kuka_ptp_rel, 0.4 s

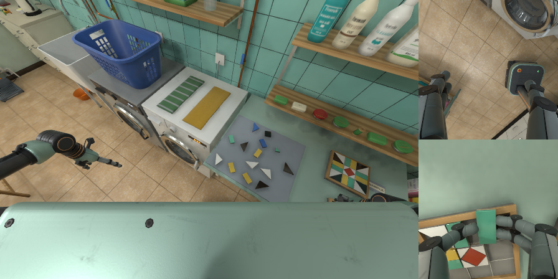R joints -59 76 81 92 -30 8, 163 -629 33, 0 0 -100, 90 -45 0, 25, tips 0 -23 130, 12 18 130, -12 19 130. L joints -29 79 103 73 -64 104, 346 511 157, 0 0 -100, 0 -100 0, 126, tips 0 75 145, 12 -74 147, -12 -74 147. Torso joints 856. Base. Camera 119 0 801, 50 0 -87, 0 -100 0

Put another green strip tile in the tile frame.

R: PTP_REL {A1 7.05, A2 -6.30, A3 -16.40, A4 12.40, A5 -6.90, A6 -27.32}
R: GRIP(9.8)
L: PTP_REL {A1 0.27, A2 -0.33, A3 -0.06, A4 -0.20, A5 -0.33, A6 -0.13}
